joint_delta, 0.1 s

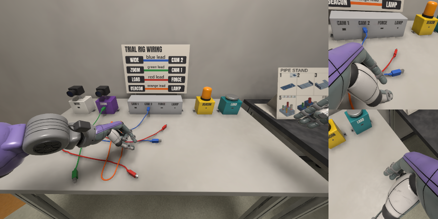R joints 124 89 -54 113 -77 98 -90, 418 -344 242, 5 66 -75, 61 -62 -50, 96, tips 15 -12 123, 21 106 124, 4 106 125, -13 107 122. L joints 109 73 -82 130 67 -39 76, 478 119 77, -3 -64 -77, -100 5 0, 6, tips 15 -32 125, 15 -62 126, 6 -44 74, -10 -40 66. Torso joints 329. Base. Camera 202 1 391, 85 1 -52, 1 -100 0

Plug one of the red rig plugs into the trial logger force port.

R500500500500499501501500i500500500r500500500 L487537482450767551147501t500500500i500500500m500500499r500500500 B500500500
